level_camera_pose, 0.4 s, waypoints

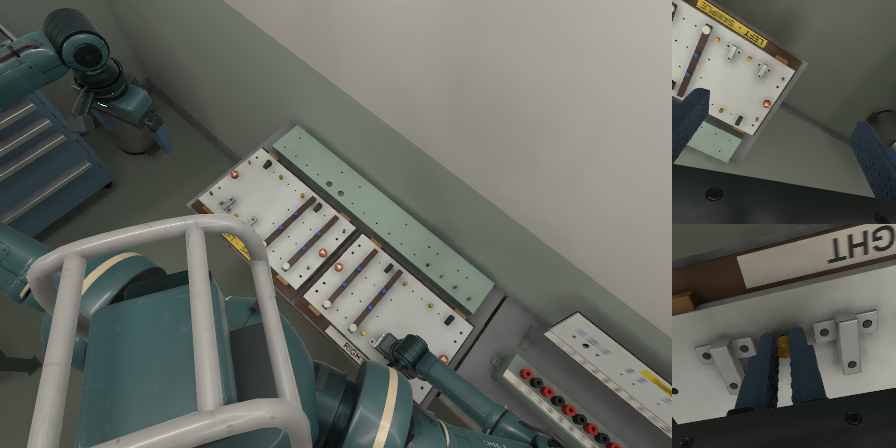R 238 1037 64, 1 100 1, -75 0 66, 11. L -319 603 430, 0 100 0, -92 0 39, 110. Base. Camera 1047, 8 91 40, 100 -9 0
R560759266501600501425500566011 L420651357500600500408500539110 B500500500

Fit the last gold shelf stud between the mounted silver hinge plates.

R560762266501600501425500566000
